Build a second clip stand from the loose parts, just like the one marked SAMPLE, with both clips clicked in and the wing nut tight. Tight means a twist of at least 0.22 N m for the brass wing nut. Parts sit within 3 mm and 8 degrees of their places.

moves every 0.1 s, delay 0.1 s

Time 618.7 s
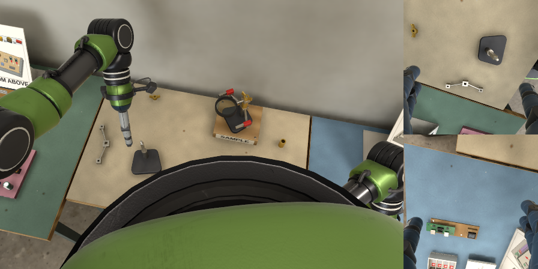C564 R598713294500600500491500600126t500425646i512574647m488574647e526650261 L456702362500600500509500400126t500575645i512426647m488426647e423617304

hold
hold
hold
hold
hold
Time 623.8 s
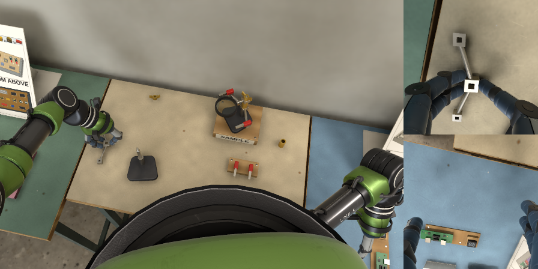C564 R598721294500600500491500600126t500425646i512574647m488574647e527658261 L431745362498600500600502505016t500519646i512486647m488485647e402645288

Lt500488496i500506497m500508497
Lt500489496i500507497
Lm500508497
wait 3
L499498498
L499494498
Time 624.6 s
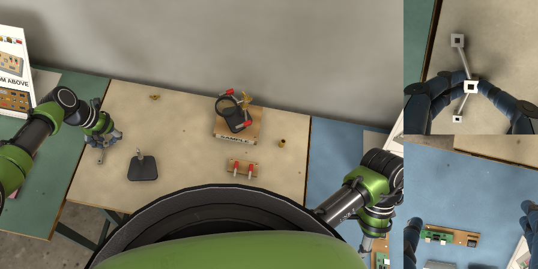C564 R598721294500600500491500600126t500425646i512574647m488574647e527658261 L431745362498600500600502505014t500517645i512486646m488485647e402645288

L500483498t500492498i500506498m500507498
L502472500500503500500t500494498i500505498m500506498
L506470500500518500500
L510474500499535500500t500493498
L512480500499548500500t500492497i500506498m500507497
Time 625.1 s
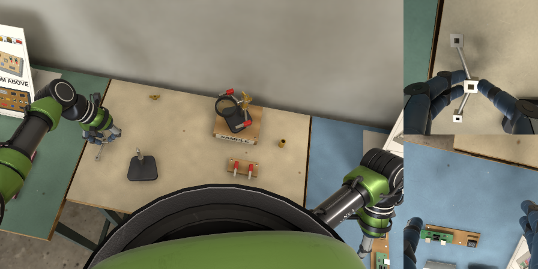C564 R598721294500600500491500600126t500425646i512574647m488574647e527658261 L432737362498600500600502493015t500517645i512486646m488485647e402648284

L514482500498553499500t500491497i500507498m500508497
L513482497498556499500
L513479494497556499500
L511477489498556499500i500507497
L511475487498556499500
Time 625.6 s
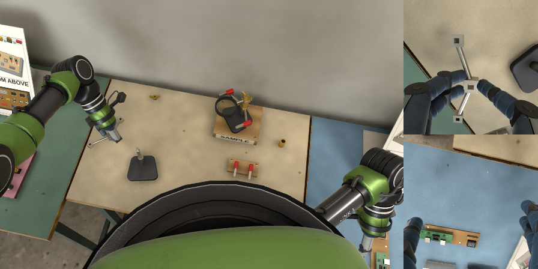C564 R598721294500600500491500600126t500425646i512574647m488574647e527658261 L438729362498600500563501423014t500517645i512486647m488485647e409635299

L510477487498556499500
L511478490498556500500
L511481493498556500500
L512482496499557500500
L513484499499557499500
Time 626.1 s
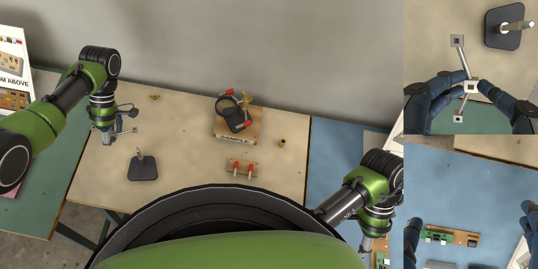C564 R598721294500600500491500600126t500425646i512574647m488574647e527658261 L443720358499600499483499401014t500517645i512486646m488485647e418629302

L514486501499556499500
L515489505499556499500
L517491507499556499500
L519493510499556499500
L520493511500556499500
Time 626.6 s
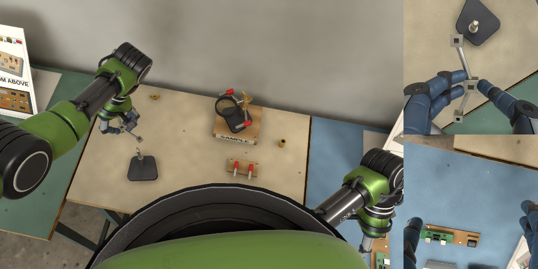C564 R598721294500600500491500600126t500425646i512574647m488574647e526658261 L450715361500600498414499449014t500517645i512486646m488485647e427627300

L519491508500556499500
L517488503500556499500
L515487499500555498500
L513486499500555498500
L513486499500556498500
